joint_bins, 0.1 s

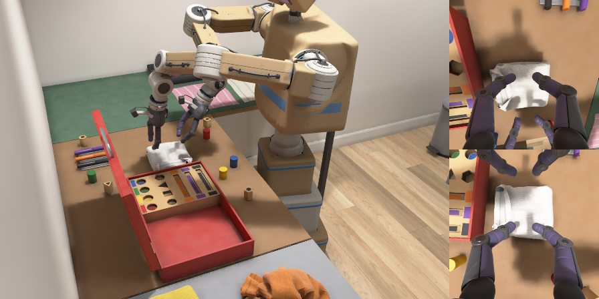R joints 98 -9 -111 105 -72 -32 -81, 394 0 94, 52 14 -84, 26 -97 0, 28, tips 0 -23 146, 0 22 146. L joints 101 -10 -119 60 -59 15 -91, 496 31 97, 19 -9 -98, 25 -96 13, 28, tips 0 23 146, 0 -22 147. Torso joints 502. Base. Camera 443 1320 905, -13 -83 -55, -99 15 1

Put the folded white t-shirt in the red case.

128 128 128 128 128 128 128 57 128 128 128 128 128 128 128 128 128 128 128 128 128 57 128 128 128 128 128 128 128 128 128 126
